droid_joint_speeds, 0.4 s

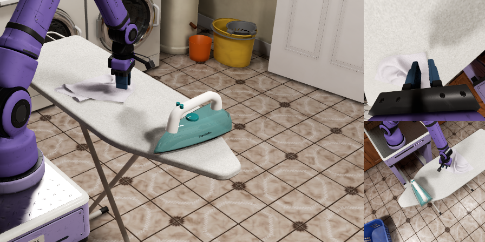R joints -25 39 -5 111 7 30 71, 764 136 959, 0 1 -100, -83 -56 -1, 20. Camera -276 -1259 1881, 59 62 -52, 74 -67 4

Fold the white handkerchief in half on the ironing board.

[-0.01, 0.03, 0.00, 0.00, 0.01, -0.02, 0.01, 0.72]
